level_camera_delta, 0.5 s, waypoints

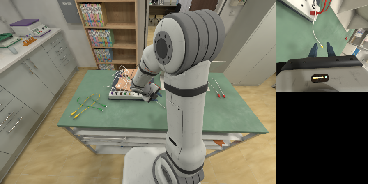R 134 561 455, 61 76 24, 61 -64 47, 30. Base. Head 0 48. Camera 690, 0 74 67, 100 0 0

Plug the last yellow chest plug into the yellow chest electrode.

R593510480445480476500 B500500500
